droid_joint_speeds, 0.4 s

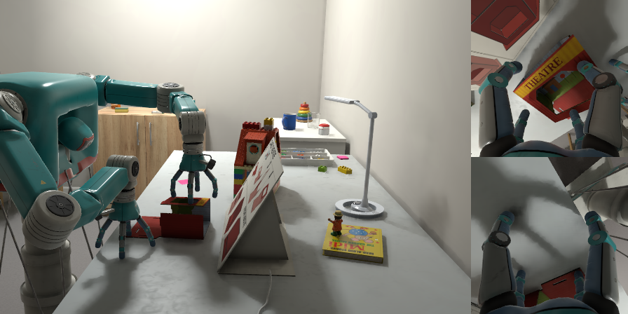R joints 40 41 -59 126 -126 102 162, 306 -167 13, 0 -2 -100, -15 99 -2, 126, tips 0 -73 123, 73 0 123, 0 75 123, -73 0 123. L joints 90 16 -81 72 -92 80 -18, 477 -25 114, 3 -2 -100, -3 -100 2, 108, tips 0 61 123, 60 0 123, 0 -60 123, -61 0 123. Torso joints 393. Base. Camera 645 -1297 538, -4 97 -23, 100 4 2

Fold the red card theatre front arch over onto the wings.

[0.00, 0.00, 0.00, 0.00, 0.00, 0.00, 0.00, 0.06, 0.000, 0.000, 0.000, 0.000, 0.000, 0.000, 0.000, -0.004, 0.001, 0.000, 0.000, 0.000, 0.00, -0.07, -0.05, -0.09, -0.02, 0.03, -0.02, 0.15, 0.000, 0.000, 0.000, 0.000, 0.000, 0.000, 0.000, 0.000, 0.000, 0.000, 0.000, 0.000, 0.000, 0.000, 0.000, 0.000]
